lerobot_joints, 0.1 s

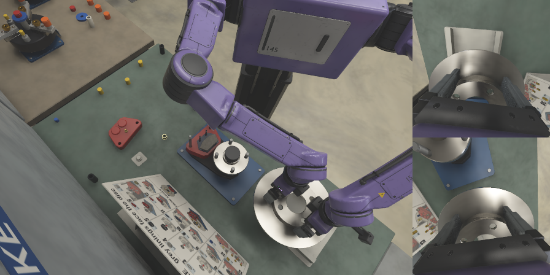R joints 95 7 70 86 -59 -84 52, 467 48 144, 0 1 -100, -75 66 0, 94. L joints 114 21 42 88 -44 -65 -64, 545 139 145, 0 1 -100, 76 -65 -1, 94. Torso joints 846. Base. Camera 707 -172 888, -44 -4 -90, -18 98 5
{"right_j1.pos": 95.3, "right_j2.pos": 7.5, "right_j3.pos": 70.0, "right_j4.pos": 86.2, "right_j5.pos": -59.1, "right_j6.pos": -84.0, "right_j7.pos": 52.3, "right_grip.pos": 100, "left_j1.pos": 114.0, "left_j2.pos": 20.7, "left_j3.pos": 42.0, "left_j4.pos": 87.9, "left_j5.pos": -43.7, "left_j6.pos": -65.2, "left_j7.pos": -64.0, "left_grip.pos": 100, "t1.pos": 846.1, "forward.pos": 0.0, "left.pos": 0.0, "turn_left.pos": 0.0}

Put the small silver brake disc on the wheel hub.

{"right_j1.pos": 97.5, "right_j2.pos": 9.6, "right_j3.pos": 71.1, "right_j4.pos": 89.8, "right_j5.pos": -59.4, "right_j6.pos": -83.9, "right_j7.pos": 54.7, "right_grip.pos": 100, "left_j1.pos": 116.3, "left_j2.pos": 20.5, "left_j3.pos": 43.5, "left_j4.pos": 90.5, "left_j5.pos": -41.2, "left_j6.pos": -66.3, "left_j7.pos": -62.6, "left_grip.pos": 100, "t1.pos": 848.5, "forward.pos": -0.1, "left.pos": 0.0, "turn_left.pos": 0.0}
